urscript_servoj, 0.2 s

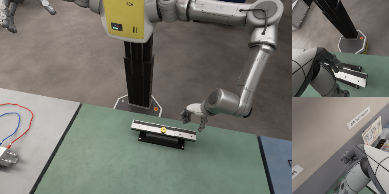R joints 103 68 -53 120 -109 92 -31, 561 -100 1511, 58 62 -53, 65 -74 -17, 104, tips 9 -10 133, 25 112 135, 7 113 135, -11 113 131. L joints 79 88 -112 91 -51 61 45, 494 464 1061, 26 15 -95, 60 75 28, 55, tips 13 -15 134, 24 -87 135, 7 -86 135, -12 -87 131. Torso joints 889. Camera 911 333 1727, -60 -16 -79, -27 96 2
servoj([1.8054, 1.1947, -0.9173, 2.1029, -1.9008, 1.5988, -0.5449]) # right
rq_move(0) # right
set_thumb([0.009, -0.010, 0.133]) # right
set_index([0.025, 0.112, 0.135]) # right
set_middle([0.007, 0.113, 0.135]) # right
set_ring([-0.011, 0.113, 0.131]) # right
servoj([1.3844, 1.5381, -1.9560, 1.5819, -0.8826, 1.0652, 0.7920]) # left
rq_move(119) # left
set_thumb([0.013, -0.015, 0.134]) # left
set_index([0.024, -0.087, 0.135]) # left
set_middle([0.007, -0.086, 0.135]) # left
set_ring([-0.012, -0.087, 0.131]) # left
set_torso([0.889])

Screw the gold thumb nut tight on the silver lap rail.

servoj([1.8062, 1.1948, -0.9172, 2.1037, -1.9005, 1.6003, -0.5439]) # right
servoj([1.3482, 1.6155, -1.9421, 1.5730, -0.8198, 1.0169, 0.8094]) # left
set_index([0.024, -0.088, 0.135]) # left
set_middle([0.007, -0.087, 0.135]) # left
